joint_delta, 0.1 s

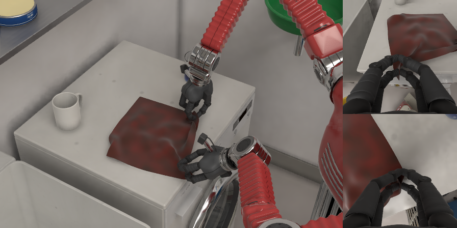R joints -16 124 -6 127 -91 52 26, 372 -449 879, 6 -17 -98, -94 -34 0, 0, tips 19 -1 147, 18 7 149, -18 7 147, -18 -7 147. L joints 89 2 -103 108 -150 62 -10, 455 -218 887, 54 -54 -64, -71 -70 0, 0, tips 18 2 147, 18 -7 149, -18 -5 146, -18 4 146. Torso joints 385. Camera 745 720 1973, -19 -72 -67, -97 24 1

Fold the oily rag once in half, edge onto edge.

R501499499500499499494501t500531478i500453462m500459468r500542468 Lt500468477i500547462m500541469r500459467
